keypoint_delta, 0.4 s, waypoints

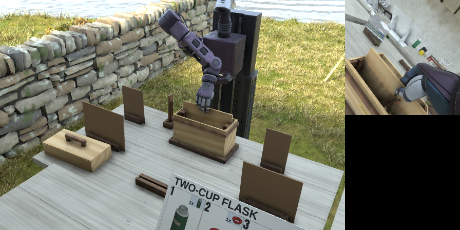R 151 715 1312, -4 99 -12, -35 -13 -93, 0, tips 13 32 104, 18 45 105, 3 43 105, -10 40 102, -22 39 90. Base. Camera 893, 0 49 87, 100 -1 0

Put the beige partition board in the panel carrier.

R500508500t500538475i497471480m501493496r501495498l502498499
